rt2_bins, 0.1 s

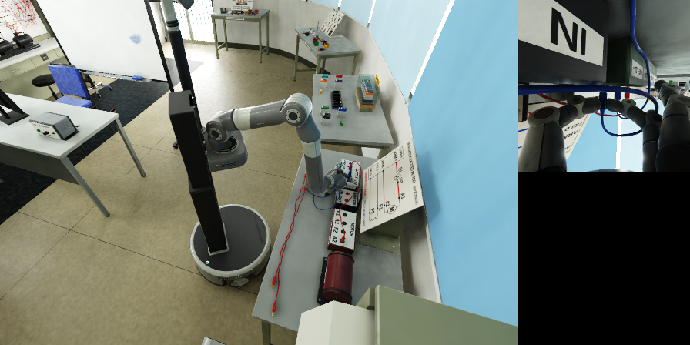R 694 -213 83, 89 28 -37, -30 95 0, 6, tips 0 -17 158, 30 94 176, 0 12 160, -30 95 176. Base. Camera -4 -1007 1062, 16 70 -70, 97 -25 -3

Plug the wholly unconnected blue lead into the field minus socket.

0 128 128 125 128 128 128 255 128 128 128 128 128 128 128 128 128 128 128 128 128 128 128
